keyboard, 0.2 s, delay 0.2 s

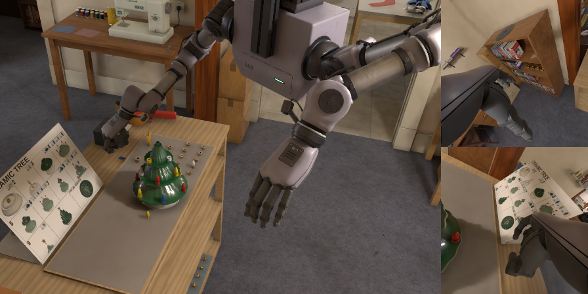R -364 1077 1401, 0 100 0, -77 0 -63, 16, tips 15 25 108, 23 68 109, 5 44 74, -11 40 66, -27 37 59. L 126 617 654, 0 100 0, 73 0 69, 96, tips 15 12 123, 26 -105 124, 5 -106 125, -16 -106 122, -40 -102 103. Base. Camera 2083, 2 60 80, 100 -4 0

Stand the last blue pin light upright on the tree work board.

R> a5 f25 w27 q3 x5 thumb -1 -2 1 index 0 1 1 middle 0 -1 1 ring 0 0 2 little 0 1 0
